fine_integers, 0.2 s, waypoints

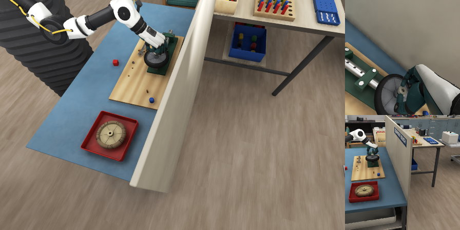R 567 -450 113, 0 0 -100, 88 -47 0, 14, tips 17 20 107, 19 53 108, 6 44 65, -10 42 58, -22 41 53. Base. Camera 465 -1047 647, 12 44 -89, 96 -29 -2
56740,-45000,11336,26932,16122,34,1367,1661,1990,10698,1942,5302,10834,620,4412,6516,-1039,4201,5820,-2195,4070,5282,0,0,0

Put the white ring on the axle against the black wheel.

56566,-44923,10205,26966,16144,-3,0,1637,2192,10702,2036,4522,10396,617,4417,6475,-1039,4201,5720,-2095,4070,5182,-5,-8,0
